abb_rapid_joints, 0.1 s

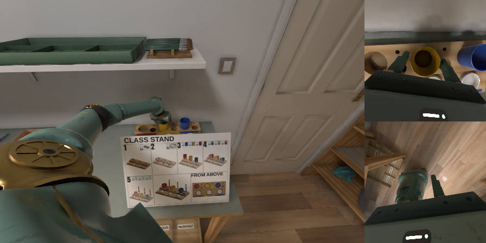R joints 40 59 -49 127 102 -119 97, 361 -271 143, 5 0 -100, 0 -100 0, 30. L joints 53 61 -61 62 78 -60 51, 538 585 74, 37 21 -90, 50 -86 0, 80. Torso joints 380. Base. Head 41 39. Camera 116 56 628, 58 51 -63, 66 -75 0
T_ROB_R: MoveAbsJ [40.4,58.7,-49.2,127.4,102.1,-119.0,96.9], vmax, fine, tool0;
T_ROB_R: g_MoveTo 29.8;
T_ROB_L: MoveAbsJ [52.6,61.2,-61.2,62.3,78.2,-59.7,51.5], vmax, fine, tool0;
T_ROB_L: g_MoveTo 80.0;
Set_torso [379.9];
Set_base [0.0,0.0,0.0];
Set_head [41.4,39.1];

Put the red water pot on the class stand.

T_ROB_R: MoveAbsJ [40.3,58.7,-49.1,127.4,102.1,-118.9,96.9], vmax, fine, tool0;
T_ROB_L: MoveAbsJ [52.7,61.5,-61.1,62.7,78.4,-60.1,51.6], vmax, fine, tool0;
Set_base [0.2,-0.1,0.0];
